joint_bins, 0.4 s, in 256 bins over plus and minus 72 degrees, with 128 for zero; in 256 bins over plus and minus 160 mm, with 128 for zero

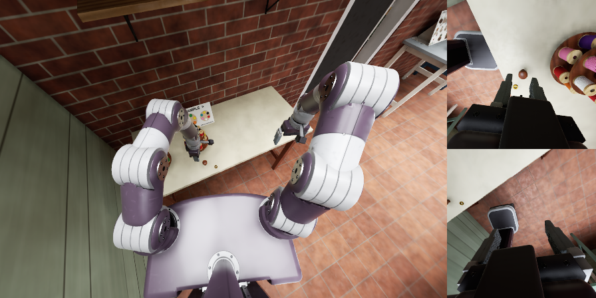R joints 25 12 31 100 0 37 -25, 386 -340 1131, 0 0 -100, 0 -100 0, 94. L joints -13 47 35 80 -3 19 98, 450 104 934, 0 2 -100, 99 -13 0, 38. Torso joints 881. Base. Camera 10 -8 1741, 51 -5 -86, -10 -100 0

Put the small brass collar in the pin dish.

128 128 128 128 128 128 128 255 107 140 126 117 127 129 149 103 128 128 128 128
